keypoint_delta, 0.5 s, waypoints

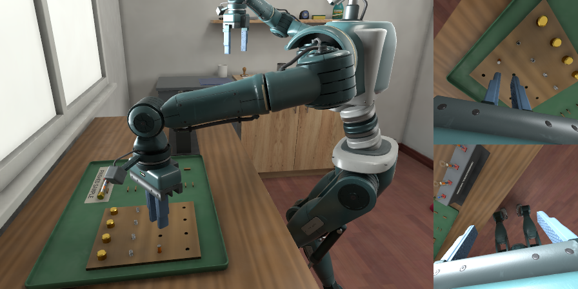R 71 111 1210, 0 100 0, 55 0 84, 110. L -116 368 521, 0 100 1, -67 0 74, 20. Base. Camera 442, 0 38 93, 100 0 0

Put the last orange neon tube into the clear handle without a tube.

R500500500500501499500501500 L501521476500501500500501500 B500500500
